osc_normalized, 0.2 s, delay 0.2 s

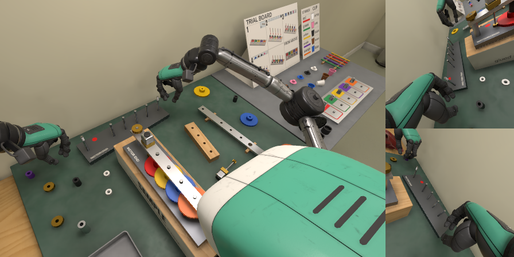R 661 -124 142, 2 1 -100, 85 52 3, 15, tips 15 26 124, 21 56 125, 4 56 125, -10 40 66, -22 39 60. L 670 233 93, 0 0 -100, -46 89 0, 14, tips 15 -26 124, 21 -56 126, 4 -56 126, -9 -33 67, -20 -34 61. Base. Camera 201 189 621, 48 -46 -75, -62 -78 8

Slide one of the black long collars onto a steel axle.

[-0.045, -0.267, -0.022, -0.009, 0.017, -0.055, 0.68, 0.000, 0.000, 0.000, 0.000, 0.000, 0.000, 0.000, 0.000, 0.000, 0.000, 0.000, 0.000, 0.000, 0.000, 0.000, 0.000, 0.000, 0.000, 0.000, 0.000, 0.000, 0.71, 0.000, 0.000, 0.000, 0.000, 0.000, 0.000, 0.000, 0.000, 0.000, 0.000, 0.000, 0.000, 0.000, 0.000, 0.000, 0.000, 0.000, 0.000]
